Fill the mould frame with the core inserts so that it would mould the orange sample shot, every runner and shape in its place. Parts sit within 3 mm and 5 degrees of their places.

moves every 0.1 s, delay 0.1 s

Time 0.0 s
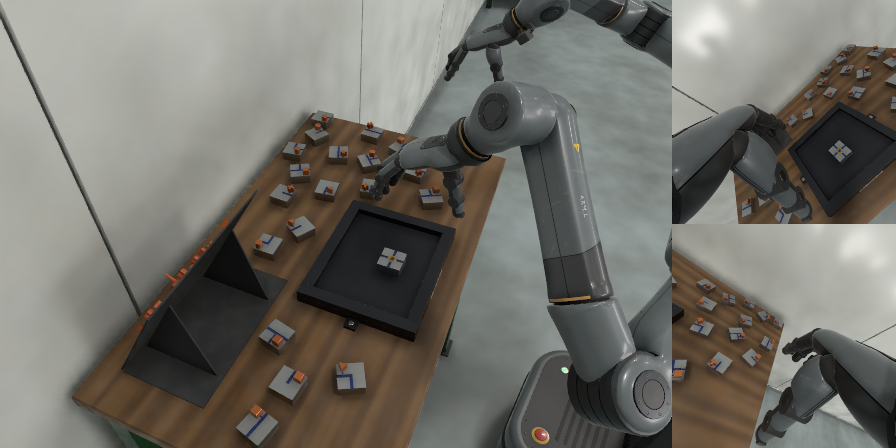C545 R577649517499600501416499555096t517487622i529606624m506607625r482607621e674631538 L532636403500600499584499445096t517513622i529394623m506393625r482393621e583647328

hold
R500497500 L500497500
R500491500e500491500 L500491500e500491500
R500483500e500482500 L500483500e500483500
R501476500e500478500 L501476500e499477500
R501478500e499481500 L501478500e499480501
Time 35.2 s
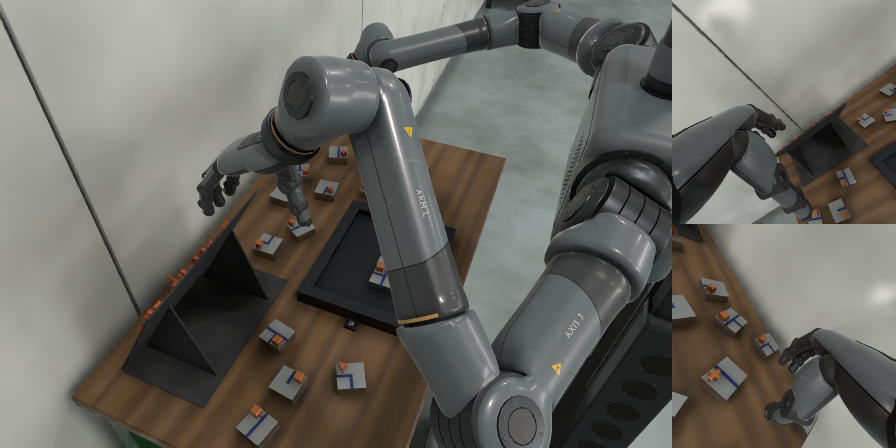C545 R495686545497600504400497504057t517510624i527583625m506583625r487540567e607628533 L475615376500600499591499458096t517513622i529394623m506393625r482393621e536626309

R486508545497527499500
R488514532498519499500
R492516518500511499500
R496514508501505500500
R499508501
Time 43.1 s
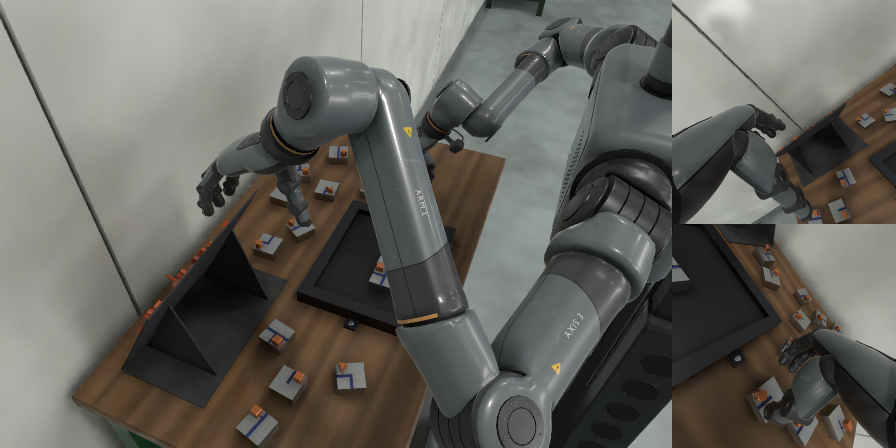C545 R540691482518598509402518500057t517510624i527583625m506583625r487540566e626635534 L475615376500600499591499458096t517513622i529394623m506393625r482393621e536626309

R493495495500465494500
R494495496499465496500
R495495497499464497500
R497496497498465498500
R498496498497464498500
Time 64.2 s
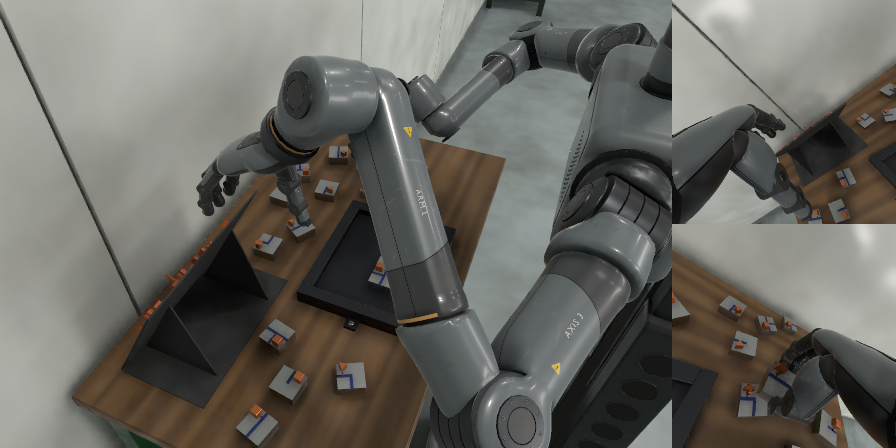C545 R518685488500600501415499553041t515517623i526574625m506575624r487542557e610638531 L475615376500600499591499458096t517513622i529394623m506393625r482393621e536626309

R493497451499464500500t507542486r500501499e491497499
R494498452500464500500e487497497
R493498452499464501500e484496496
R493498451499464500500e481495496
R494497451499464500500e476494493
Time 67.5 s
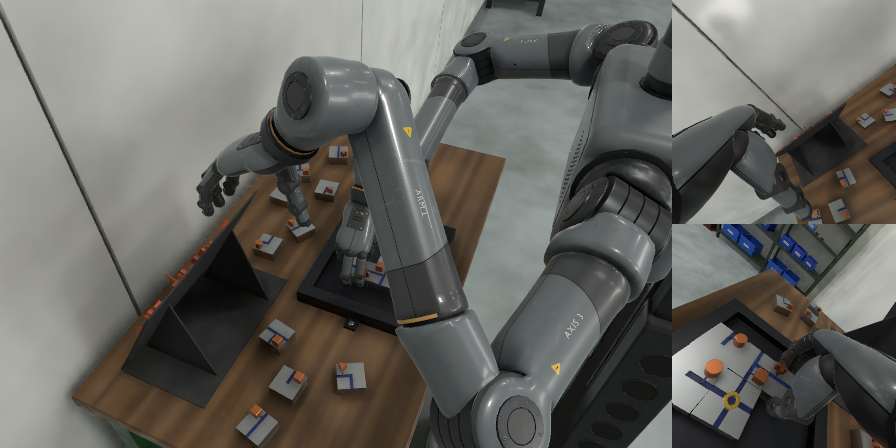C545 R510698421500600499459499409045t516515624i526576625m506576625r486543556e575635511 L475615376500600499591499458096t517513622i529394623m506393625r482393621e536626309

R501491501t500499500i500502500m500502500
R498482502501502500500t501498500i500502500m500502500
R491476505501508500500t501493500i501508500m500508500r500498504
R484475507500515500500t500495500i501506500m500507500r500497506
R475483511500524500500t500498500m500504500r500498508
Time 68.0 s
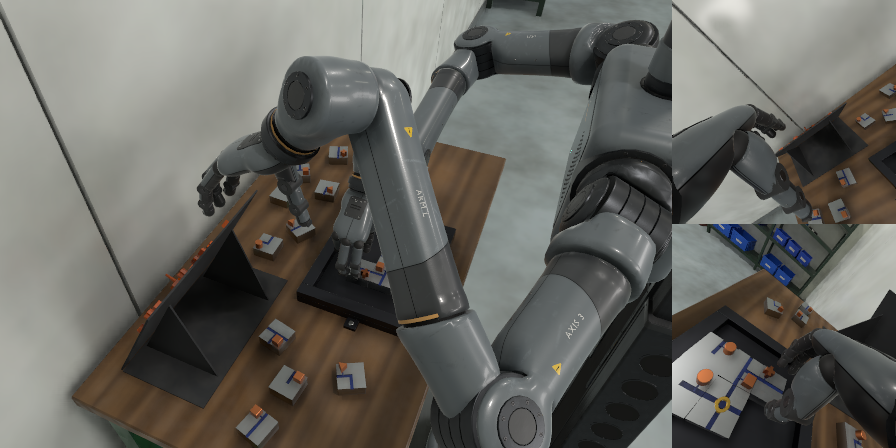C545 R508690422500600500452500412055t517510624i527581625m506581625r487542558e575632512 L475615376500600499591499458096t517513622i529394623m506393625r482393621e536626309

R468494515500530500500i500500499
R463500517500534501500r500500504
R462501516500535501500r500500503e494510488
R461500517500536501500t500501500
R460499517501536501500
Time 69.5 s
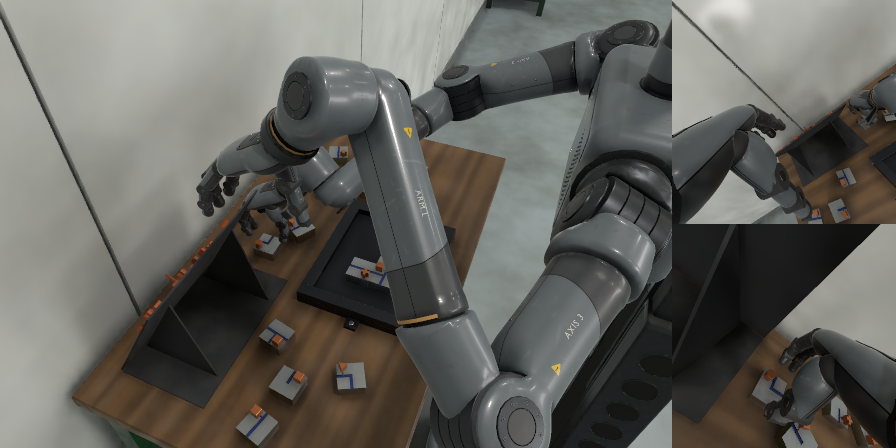C545 R463694443499600501408499539056t517510624i527583624m506583625r487540567e561639483 L475615376500600499591499458096t517513622i529394623m506393625r482393621e536626309

R500500500500500500500
hold
R500502500
R501510501
R501519501
R501519500
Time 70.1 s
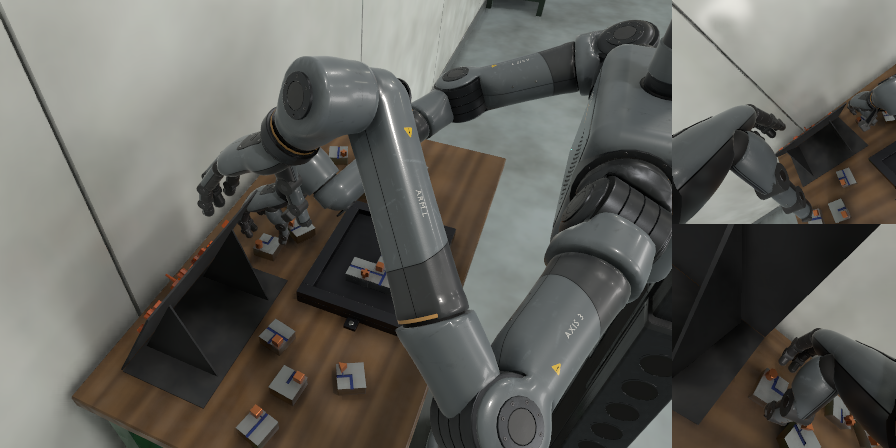C545 R463697443500600501408499539056t517510624i527583624m506583625r487540567e562641482 L475615376500600499591499458096t517513622i529394623m506393625r482393621e536626309

R500514499
hold
R500502500
hold
hold
Rt500502500i500497500m500497500
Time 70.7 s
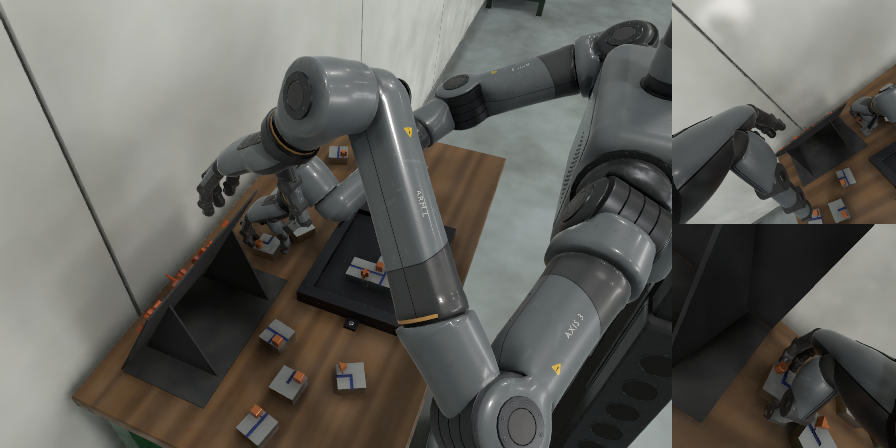C545 R463702443499600501408499539056t517510624i527583624m506583625r487540567e562642480 L475615376500600499591499458096t517513622i529394623m506393625r482393621e536626309

Rt500505500i499495500m500495500
Ri499495500m500495500
Rt500504500i500495500m500495500
Rt500504500i500499500m500495500
Rt500504500i500501500m500499500
Rt500506499i500497500m500497499
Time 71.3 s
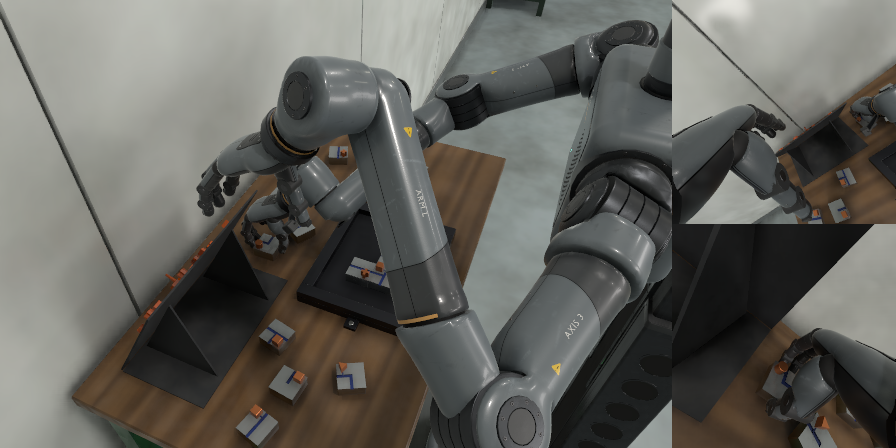C545 R462702443499600501408499539046t517516624i526578624m506578625r487540567e562642480 L475615376500600499591499458096t517513622i529394623m506393625r482393621e536626309

Rt501522496i499489499m500489497r500500497
Rt503535489i498481496m500481494
Rt504539487i498480495m500480493r500500497
Rt504540486i498478495m500478493r500500497
Rt504540486r500500497
Rr500500497
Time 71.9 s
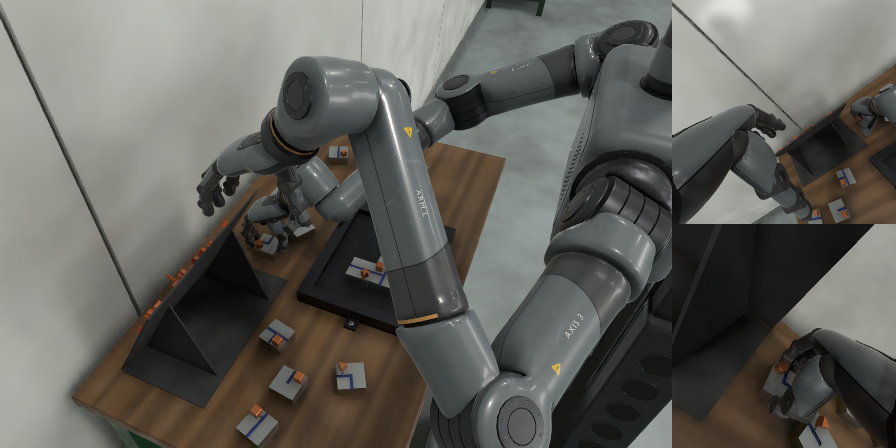C545 R463702443499600501408499539041t517519624i526576624m506576624r487540562e562642480 L475615376500600499591499458096t517513622i529394623m506393625r482393621e536626309

R500499500r500500497
R500496500
R502488499r500501497
R506477497
R516466490e500489517
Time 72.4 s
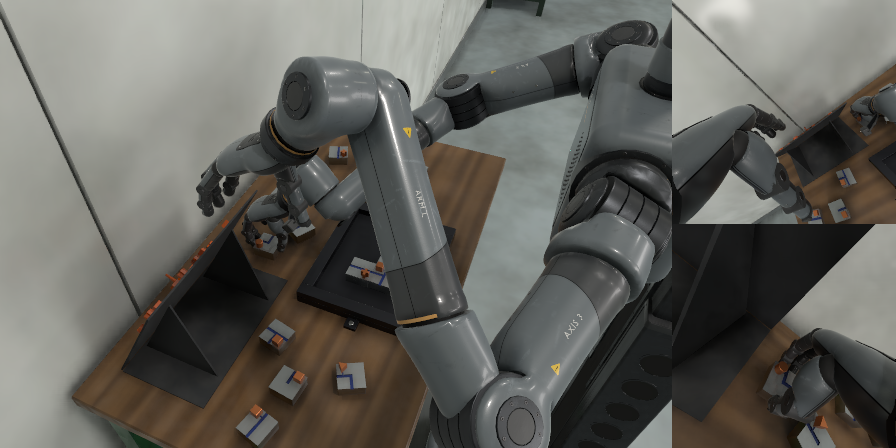C545 R463699443500600501408499539041t516518624i526576625m506576625r487541558e562641482 L475615376501600499591499458096t517513622i529394623m506393625r482393621e536626309

R527459482t505540485r500501499
R539467473
R549479465
R554491462e506510503
R556496461500501499500e504510498
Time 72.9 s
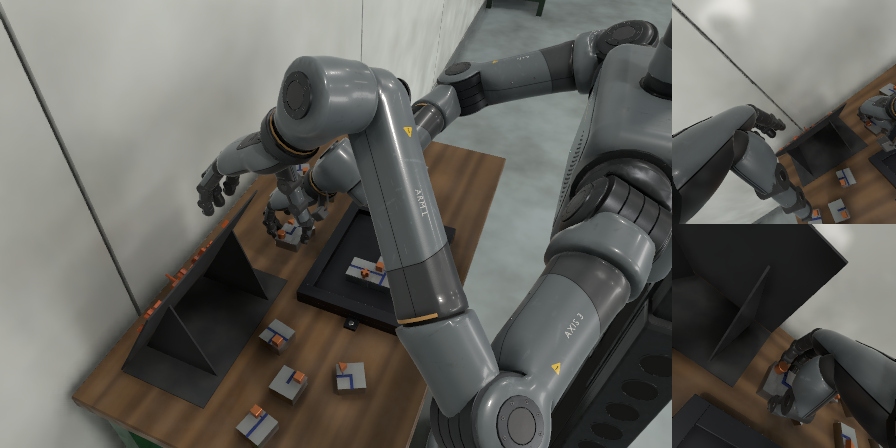C545 R482684430499600501408499539041t516518623i526576625m506576625r487542557e565642489 L475615376501600499591499458096t517513622i529394623m506393625r482393621e536626309

R556499463e504512494
R556500463e503513490
R555499463e497502489
R553500464e488485489
R543501471e485477489
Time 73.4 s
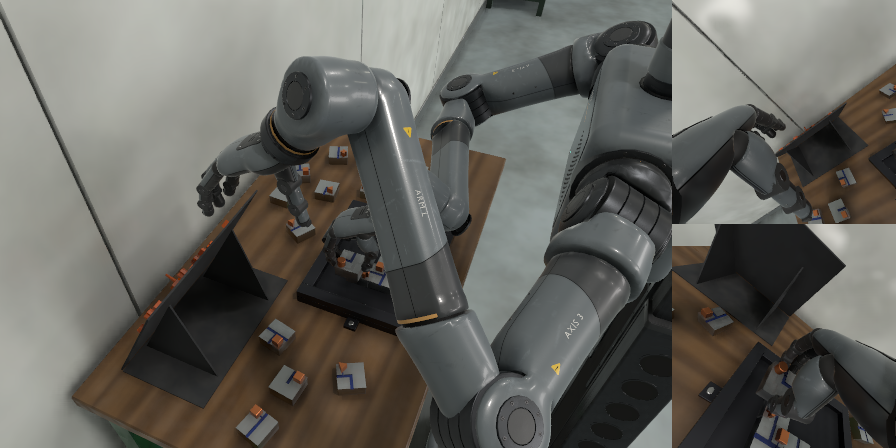C545 R511684411499600500409499540041t516518623i526576625m506576625r487542557e564643485 L475615376501600499591499458096t517513622i529394623m506393625r482393621e536626309

R531504479e487478490
R517506488e491484492
R508506494e495491495
Rt506540485m500478492r500501500e498496499
R501500500500500500500
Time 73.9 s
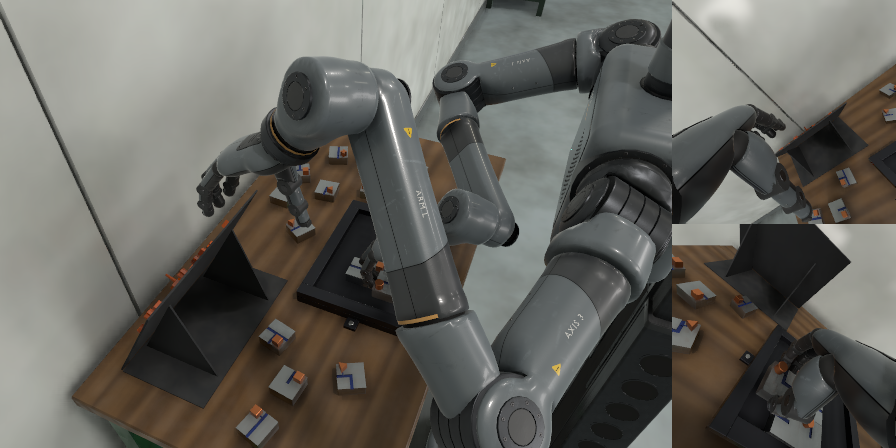C545 R523687403499600501409499540041t516518623i526576625m506576625r487542557e560636482 L475615376500600499591499458096t517513622i529394623m506393625r482393621e536626309

hold
hold
R500499500
R500501500
R501503501
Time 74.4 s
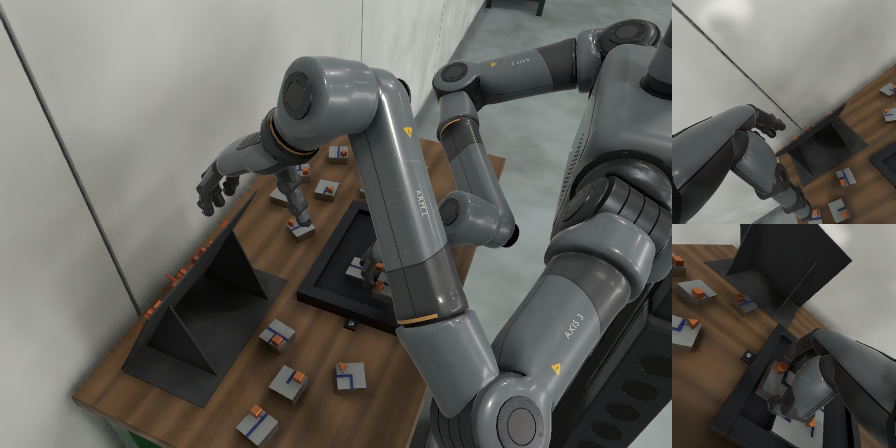C545 R523688403499600501409499540041t517519623i526576625m506576625r486543557e560636482 L475615376500600499591499458096t517513622i529394623m506393625r482393621e536626309

R501504501
R501504500
R501504500
R500504500
R500505500
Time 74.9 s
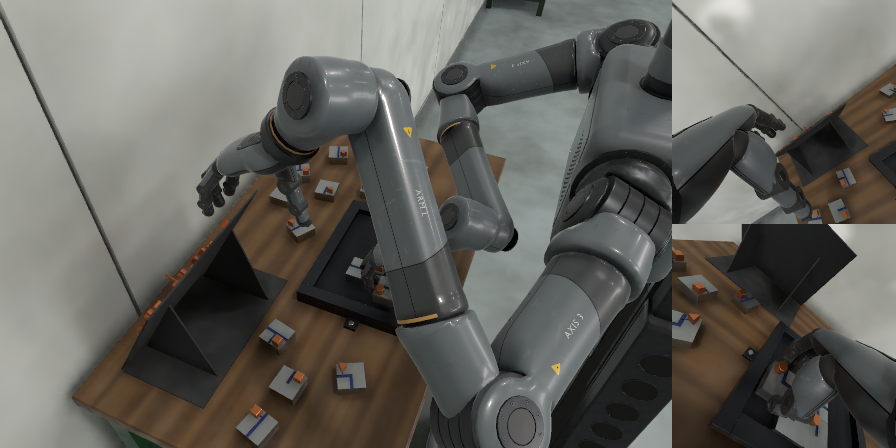C545 R523691403499600501409499540041t517519623i526576625m506576625r486543557e561638482 L475615376500600499591499458096t517513622i529394623m506393625r482393621e536626309

R501505500
R501504500
R501504501
R501504502
R501503502
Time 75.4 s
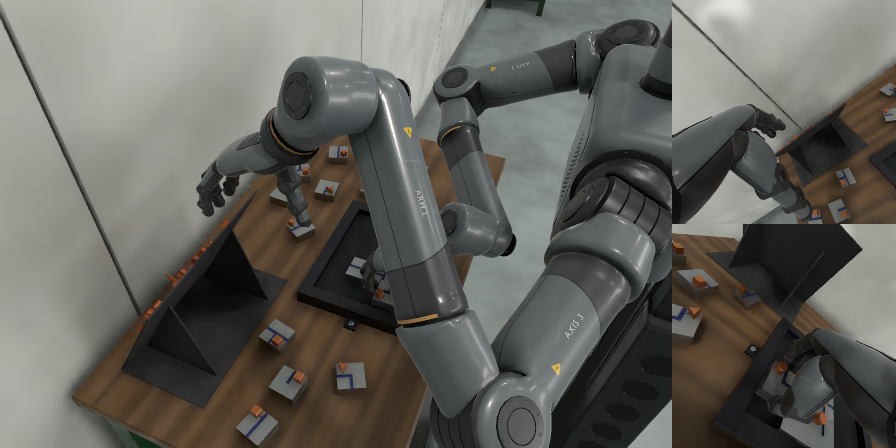C545 R523694403499600501409499540041t517519623i526576625m506576625r486543557e561639482 L475615376500600499591499458096t517513622i529394623m506393625r482393621e536626309

R501503501
R501504501
R501505501
R501505501
R501504500e500500500
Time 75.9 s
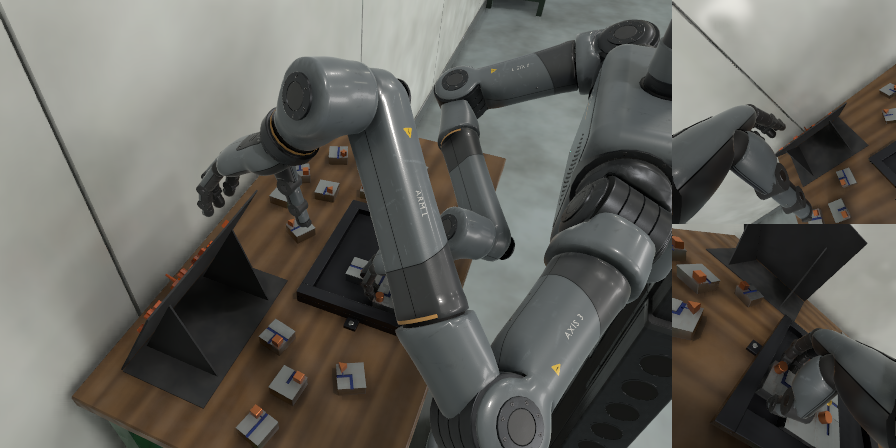C545 R523697403499600501408499540041t517519623i526576625m506576625r486543557e562640482 L475615376500600499591499458096t517513622i529394623m506393625r482393621e536626309

R501503501e499498500
R501501501
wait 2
R500501501t503527493i499485497m500486496
Rt501507499i500496499m500496499
R501500500t500499500i500501500m500501500
R500500500499500498500t500499500i500502500m500502500
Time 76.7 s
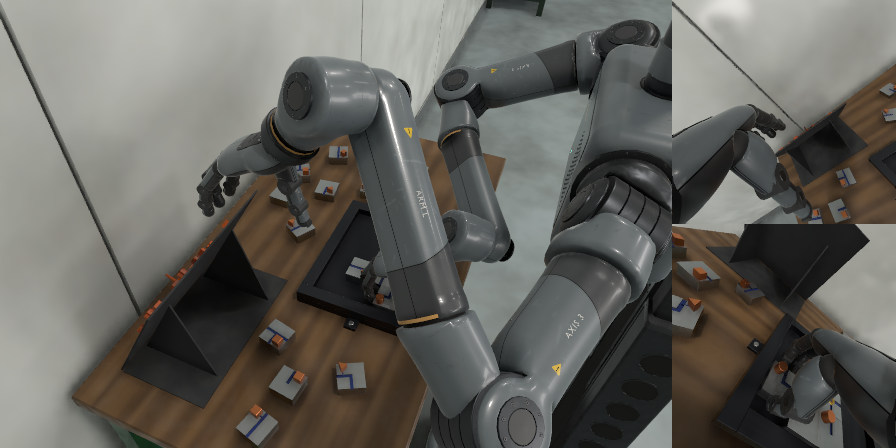C545 R523698403499600501408499540042t518518623i526576625m506576625r486543557e561639482 L475615376500600499591499458096t517513622i529394623m506393625r482393621e536626309

R499497501495500489500t500499500i500502500m500502500
R497494501491500480500t500498500i500502500m500502500
R497492501489500476500t500493500i501506500m500506500r500499502
R499491500490499477500t500495500r500499505e502501505
R506494498493499485500t500498500m500504499r500499505e501500502
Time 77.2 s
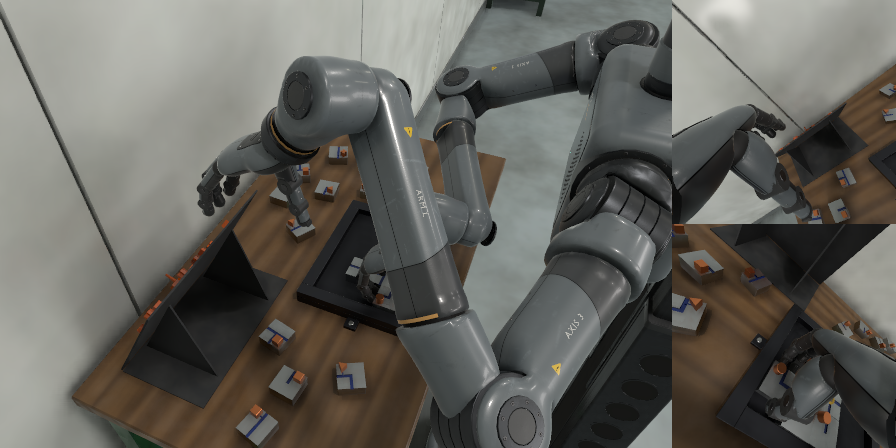C545 R523695404528595488413530538054t517512624i527583625m506582625r487542558e563641486 L475615376500600499591499458096t517513622i529394623m506393625r482393621e536626309

R512497495497500494500m500501500r500499505
R514499494t499501500i500499500m500499500r500499505
R512500495i500498500m500498500r500499504
R507500497r500499503
Rt500501500m500497500
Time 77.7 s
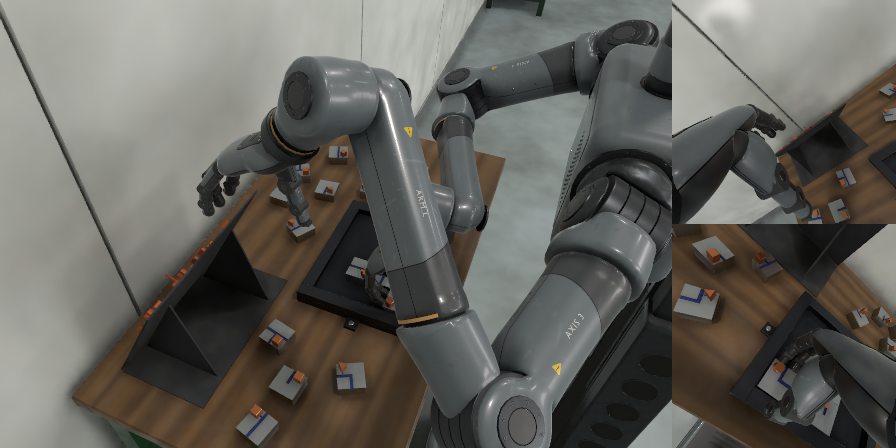C545 R528694401536592485416539537058t517512624i527586625m506586625r487541566e564642485 L475615376500600499591499458096t517513622i529394623m506393625r482393621e536626309

Ri500497500
hold
R502498499t500498500i500496500m500496499
R501491500i500495500
R499483500499498500500m500495499
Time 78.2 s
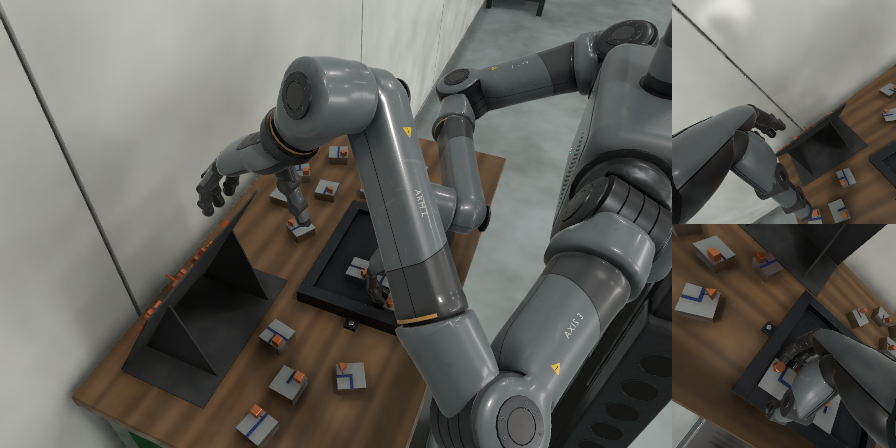C545 R528694401536592485416540537057t517512624i527585625m506585625r487540567e563641486 L475615376500600499591499458096t517513622i529394623m506393625r482393621e536626309

R494474500498493501500i500495500
R487471500496487503500m500499500
R481478500495480504500i500501500m500502500
R476489501494475505500i500502500m500502501
R471495499494471506500
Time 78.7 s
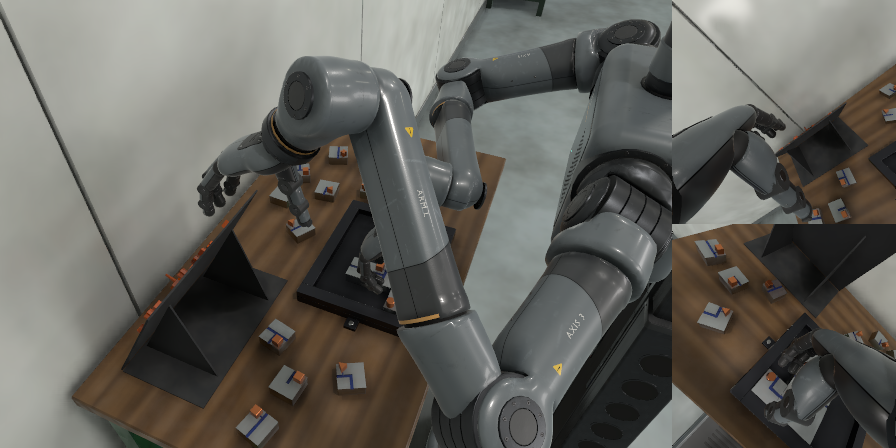C545 R522682401536593488408537513055t517510624i527581625m506582624r487540567e562636489 L475615376500600499591499458096t517513622i529394623m506393625r482393621e536626309

R468499498496468507500e497489503
R465501495498467508500i500501500
R463503493500466510500
R462507488504467514500
R461510484507470517500
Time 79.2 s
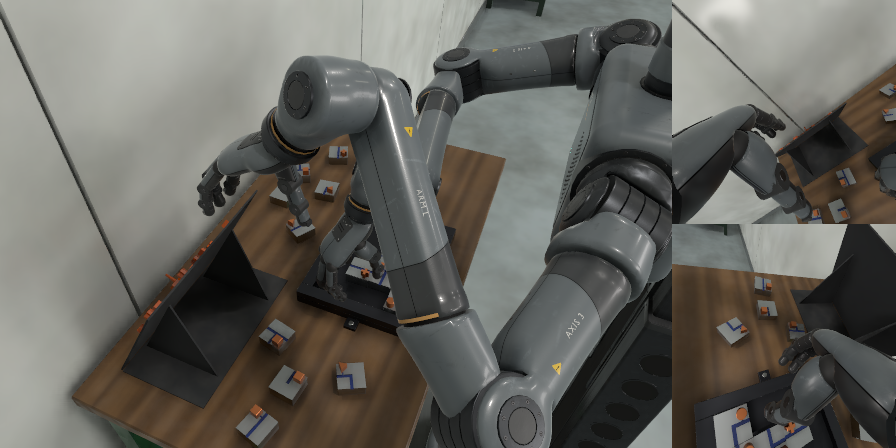C545 R503682399525597503413524456056t517510624i527583625m506583625r487540567e559631484 L475615376500600499591499458096t517513622i529394623m506393625r482393621e536626309

R462512479509473521500
R465513475510476524500
R469513474511480526500
R472512475511485526500e496495470
R478515481509490521500e497494473
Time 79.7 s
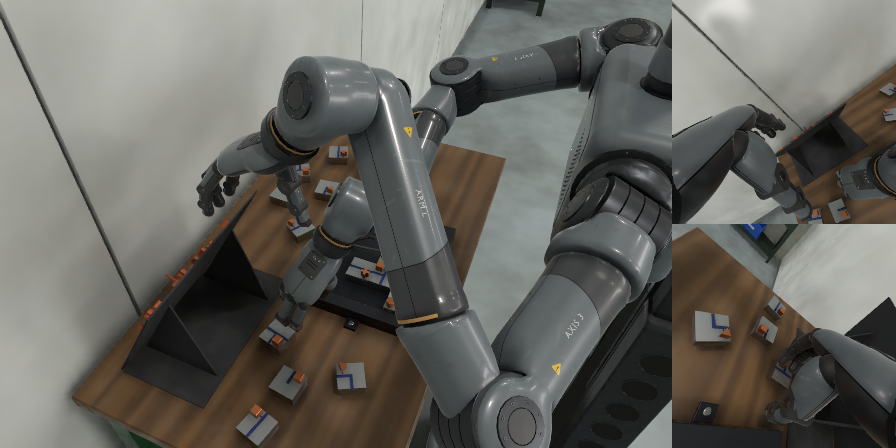C545 R483688387480595524435505424056t517510624i527583625m506583625r487540567e555628468 L475615376500600499591499458096t517513622i529394623m506393625r482393621e536626309

R482517487507494516500e500502476
R489516494503497509500e502508486
R494513499501499504500
R497507502500500502500
hold
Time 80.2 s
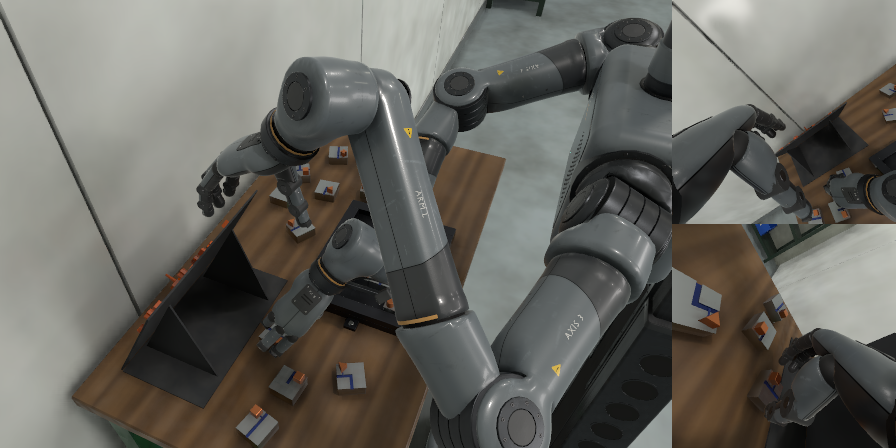C545 R475695383460587530441500419056t517510624i527583625m506583625r487540567e556630460 L475615376500600499591499458096t517513622i529394623m506393625r482393621e536626309

hold
hold
R497510503
R493519506
R493518507
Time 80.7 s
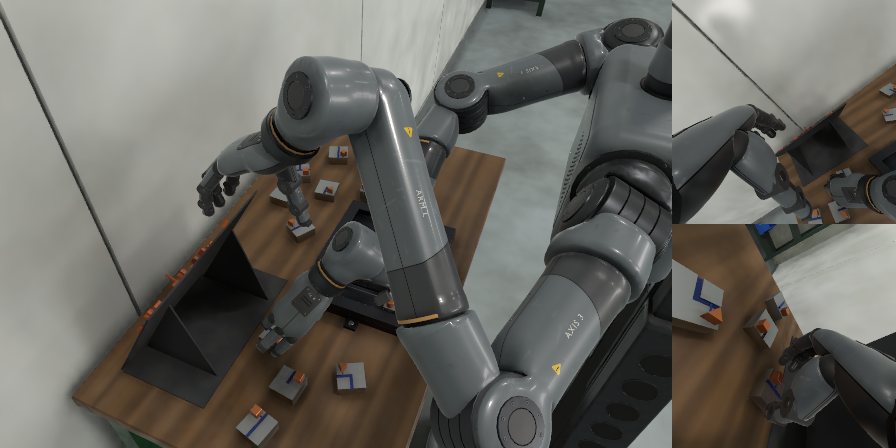C545 R474698384459586529441500419056t517510624i527583625m506583625r487540567e557632460 L475615376500600499591499458096t517513622i529394623m506393625r482393621e536626309

R495512505
R497506502
hold
hold
R500500501
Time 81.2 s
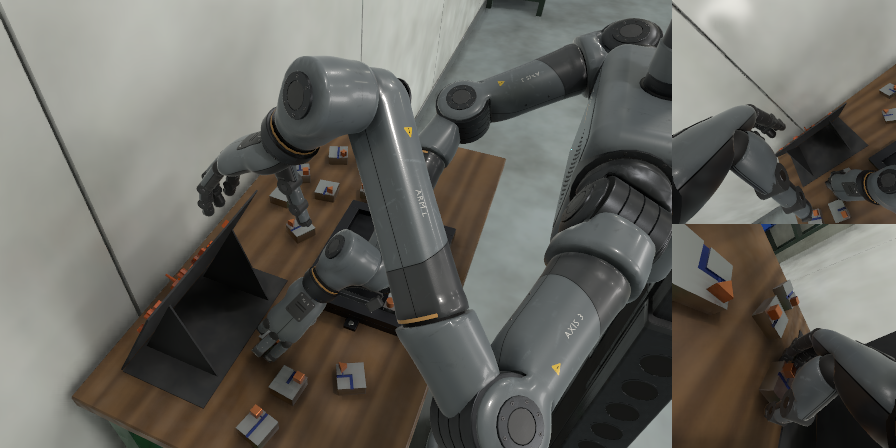C545 R472703385459586529441499419056t517510624i527583625m506583625r487540567e557634458 L475615376500600499591499458096t517513622i529394623m506393625r482393621e536626309

Rt500503500i500497500m500497500
Rt500505500i500495500m500495500
Rt500505500m500495500
Rt500505500i500495500m500494500
Rt500504500i500495500m500494500
Rt500499500i500495500m500499500
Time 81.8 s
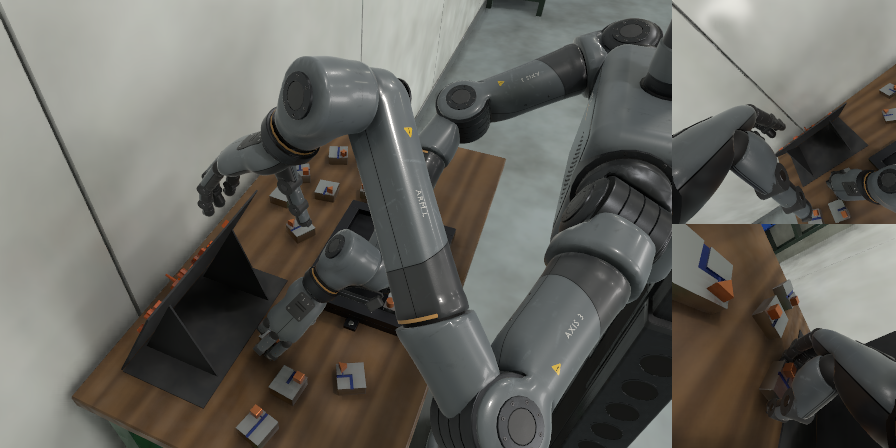C545 R472703385459586529441499419045t517515624i526577625m506576625r487540567e557634459 L475615376500600499591499458096t517513622i529394623m506393625r482393621e536626309

Rt501507499i500497499m500496498
Rt502524495i499490498m500489496r500500498
Rt504538489i499483497m500482494r500500497
Rt504540487i499481496m500480494
Rt504541486i498479495m500478493r500500497
Rr500500497
R500499500r500500497
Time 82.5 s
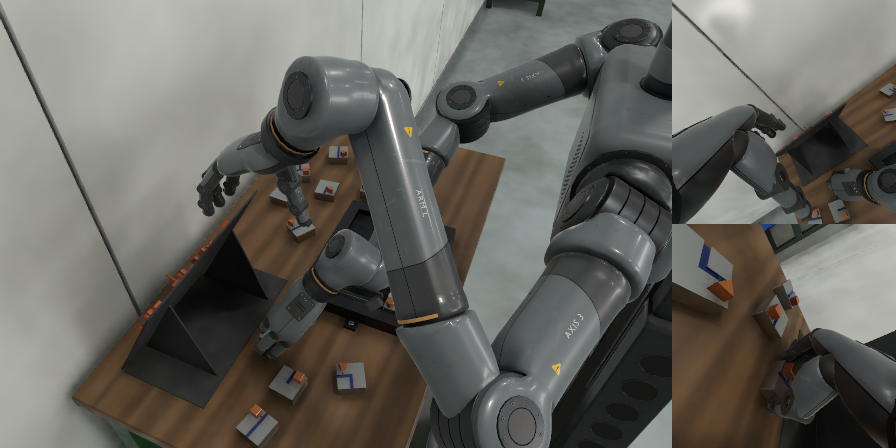C545 R472703385459586529441499419041t517518623i526576624m506575625r487540563e557634459 L475615376500600499591499458096t517513622i529394623m506393625r482393621e536626309

R500498500r500500497
R500496500
R501488501r500501497
R503478504500502500500
R508469514500507500500e494480522
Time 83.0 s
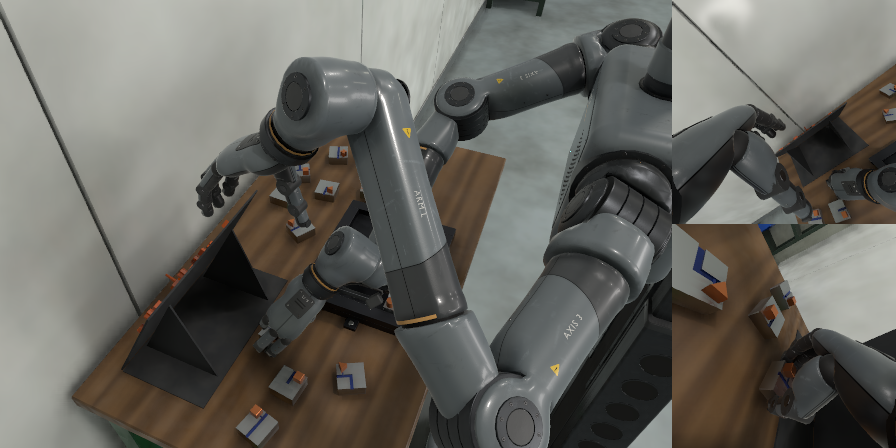C545 R472699386460586530440500420041t517518623i526575624m506575625r487541558e556632461 L475615376501600499591499458096t517513622i529394623m506393625r482393621e536626309

R512464525500513500500r500501499e494476529
R516471538500520500500e497481533
R520481548500525500500e501490534
R521490556500528500500e505497535
R522496559501530500500e507501531
